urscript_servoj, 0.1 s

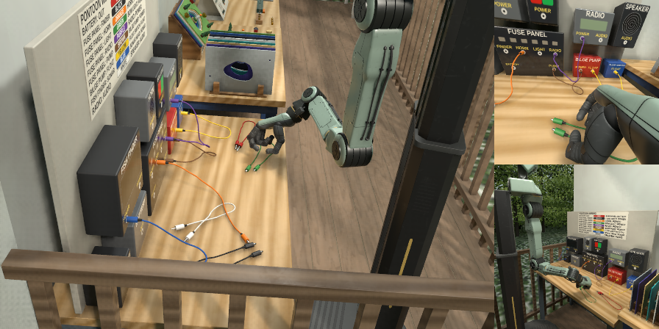R joints 62 -4 100 46 -91 -40, 391 -204 48, 8 48 -87, 99 -16 0, 11, tips 22 35 129, 23 78 131, 8 52 90, -14 48 80. Torso joints 694. Base. Camera 80 1264 964, 20 -82 -54, -96 -28 6
servoj([1.0770, -0.0660, 1.7424, 0.8017, -1.5860, -0.6908])
rq_move(230)
set_thumb([0.022, 0.035, 0.129])
set_index([0.023, 0.078, 0.131])
set_middle([0.008, 0.052, 0.090])
set_ring([-0.014, 0.048, 0.080])
set_torso([0.694])
set_base([0.000, 0.000, 0.0000])

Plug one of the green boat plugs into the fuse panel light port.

servoj([1.0735, -0.0641, 1.7367, 0.7907, -1.5809, -0.6931])
rq_move(229)
set_thumb([0.022, 0.034, 0.129])
set_middle([0.008, 0.053, 0.090])
set_ring([-0.014, 0.049, 0.079])
set_base([0.000, 0.000, -0.0001])
